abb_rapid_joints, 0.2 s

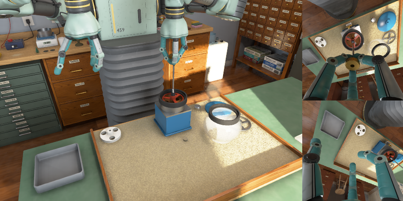R joints 110 41 -89 95 -119 128 97, 499 -224 1136, 0 0 -100, -6 100 0, 75, tips 0 -90 144, 20 12 147, -20 12 147. L joints 93 21 -72 104 -135 137 135, 457 62 1084, 1 0 -100, -23 97 0, 0, tips 0 11 143, 4 -4 144, -5 -2 144. Torso joints 382. Base. Camera 1120 -246 1393, -80 26 -55, 33 94 -3
T_ROB_R: MoveAbsJ [110.2,40.6,-89.4,95.3,-118.9,127.7,97.4], vmax, fine, tool0;
T_ROB_R: g_MoveTo 74.9;
T_ROB_R: Set_thumb [0.0,-90.0,143.9];
T_ROB_R: Set_index [20.0,11.8,146.6];
T_ROB_R: Set_middle [-20.0,11.8,146.6];
T_ROB_L: MoveAbsJ [93.1,21.4,-72.0,103.5,-135.2,137.4,134.9], vmax, fine, tool0;
T_ROB_L: g_MoveTo 0.0;
T_ROB_L: Set_thumb [0.0,11.4,142.9];
T_ROB_L: Set_index [4.0,-4.3,143.9];
T_ROB_L: Set_middle [-4.6,-2.4,143.9];
Set_torso [381.9];
Set_base [0.0,0.0,0.0];

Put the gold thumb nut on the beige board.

T_ROB_R: MoveAbsJ [110.0,40.5,-89.3,95.2,-118.9,127.7,98.0], vmax, fine, tool0;
T_ROB_R: g_MoveTo 74.5;
T_ROB_R: Set_thumb [0.0,-90.0,143.8];
T_ROB_R: Set_index [19.3,11.7,146.6];
T_ROB_R: Set_middle [-19.2,11.8,146.6];
T_ROB_L: MoveAbsJ [97.4,21.3,-72.0,101.2,-132.9,139.6,132.6], vmax, fine, tool0;
T_ROB_L: g_MoveTo 2.1;
T_ROB_L: Set_thumb [0.0,5.5,140.0];
T_ROB_L: Set_index [-10.0,5.7,133.9];
T_ROB_L: Set_middle [10.4,5.6,133.9];
Set_base [0.1,0.0,0.0];
